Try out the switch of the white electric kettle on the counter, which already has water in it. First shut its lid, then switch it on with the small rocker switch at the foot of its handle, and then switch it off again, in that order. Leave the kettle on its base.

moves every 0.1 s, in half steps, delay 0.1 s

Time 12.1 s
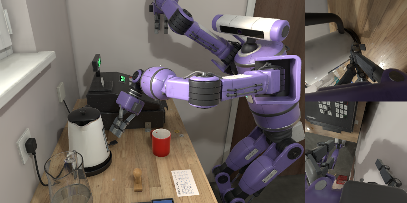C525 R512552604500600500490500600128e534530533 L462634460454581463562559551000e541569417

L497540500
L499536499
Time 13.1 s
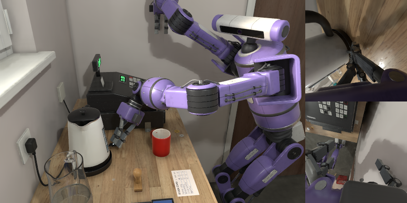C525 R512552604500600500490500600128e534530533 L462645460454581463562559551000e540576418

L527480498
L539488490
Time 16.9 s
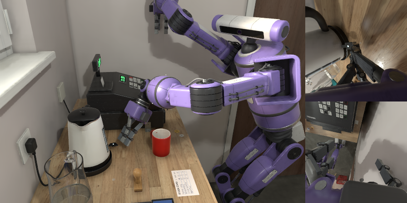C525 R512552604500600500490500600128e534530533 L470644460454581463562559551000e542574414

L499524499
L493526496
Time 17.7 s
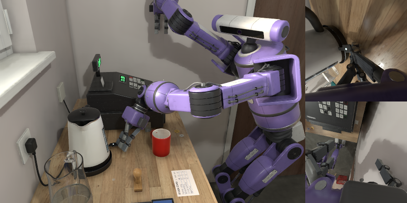C525 R512552604500600500490500600128e534530533 L467650458454581463562559551000e542577415

L499488499
L499484499
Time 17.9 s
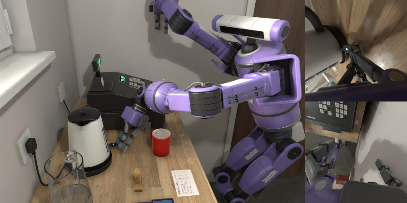C525 R512552604500600500490500600128e534530533 L467649458454581463563559551000e542576414

L497482497500498500500
hold
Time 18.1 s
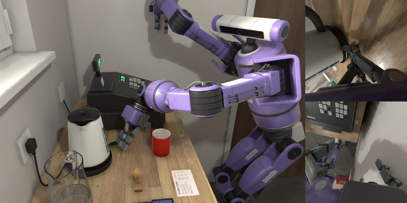C525 R512552604500600500490500599128e534530533 L467648458454581463563559551000e542576414

hold
hold
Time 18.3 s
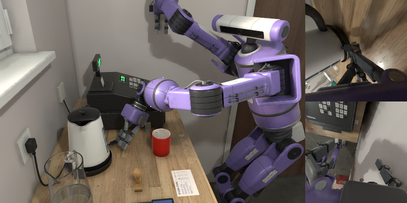C525 R512552604500600500490500600128e534530533 L467647458455581463563558551000e542576414

L499496499
hold
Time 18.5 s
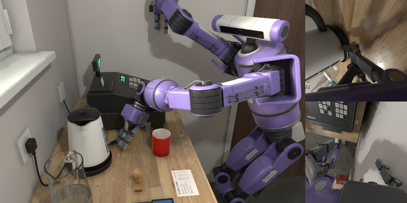C525 R512552604500600500490500600128e534530533 L467647458455581463563558551000e542576415

L500494500
L510488510
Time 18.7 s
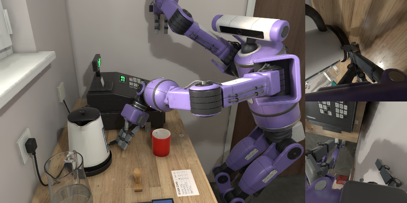C525 R512552604500600500490500600128e534530533 L467647458455581463563558551000e542575415

L523478519
L527460518
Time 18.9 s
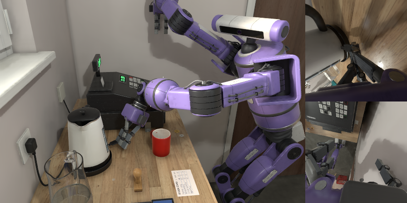C525 R511552604500600500490500600128e534530533 L468646459455581463562558552000e542575415

L522438512500500500540
L520416511500500500540
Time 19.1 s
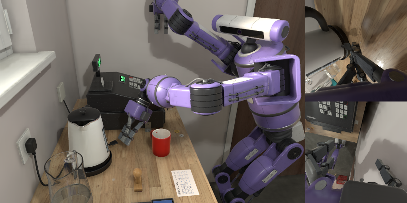C525 R512552604500600500490500600128e534530533 L471642461454581463562559552000e542573414

L526406511499500499540e511446494
L530400506499500499540e515442492
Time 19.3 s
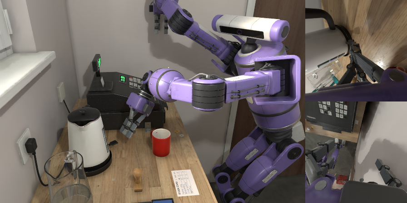C525 R512552604500600500490500600128e534530533 L473632462454581463562559552000e543569413

L535400503500500497540e517450491
L540402499501498499540e522452488
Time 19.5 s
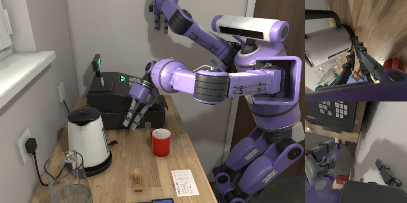C525 R512552604500600500490500600128e534530533 L477618463454581463562559551029e546559412

L547408494500498500540e526450487
L549412491499500499540
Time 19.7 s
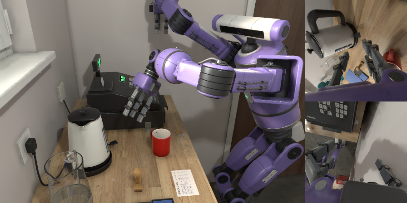C525 R512552604500600500490500600128e534530533 L481610463454581463562559552058e548557411

L549418489499500499540
L539434490500500500539
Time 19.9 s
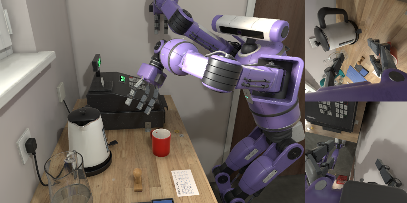C525 R512553604500600500490500599128e534530533 L486600462454581463562559551090e551552409

L528454494
L514478497
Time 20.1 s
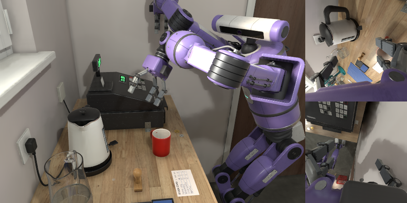C525 R512552604500600500490500600128e534530533 L491592461454581463562559551126e554548407

L503494500
hold
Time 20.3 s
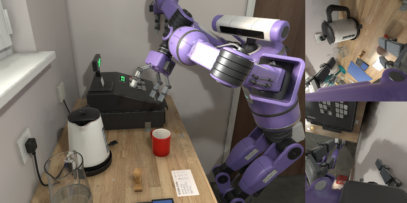C525 R512552604500600500490500600128e534530533 L493590461454581463562559551128e556547407

hold
hold
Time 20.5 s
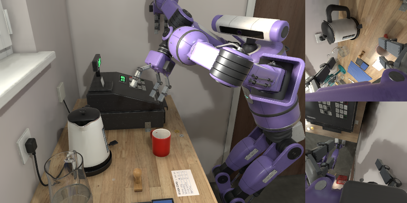C525 R512552604500600500490500600128e534530533 L493590461454581463562559551128e555547407

hold
hold
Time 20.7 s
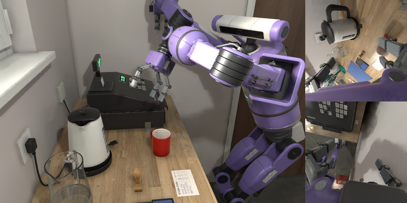C525 R512552604500600500490500600128e534530533 L493589461454581463562559551128e555547407

hold
hold
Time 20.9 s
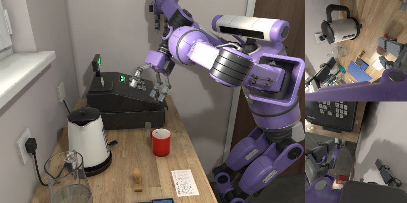C525 R512552604500600500490500600128e534530533 L493590461454581463562559551128e555547407

hold
hold
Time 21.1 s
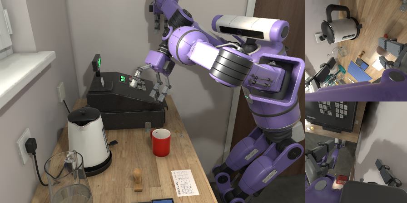C525 R512552604500600500490500600128e534530533 L493590461454581463562559551128e555547407

done
